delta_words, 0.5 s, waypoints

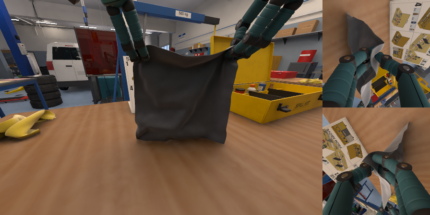R 167 -25 271, -17 83 53, -11 52 -85, 0, tips 0 -6 145, 12 1 146, -12 3 147. L -48 -20 274, 18 83 53, -11 -52 85, 0, tips 0 6 146, 12 -4 147, -12 -5 148. Base. Head 0 22. Camera 1077, 0 37 93, 100 0 0

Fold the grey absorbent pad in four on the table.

R right 3 down 40 away 41 tipaway 2 cw 1t500515492i500488494m500487494 L right 3 down 37 away 41 tipaway 2t500481490i500514493m500515493 B500500500 E500499
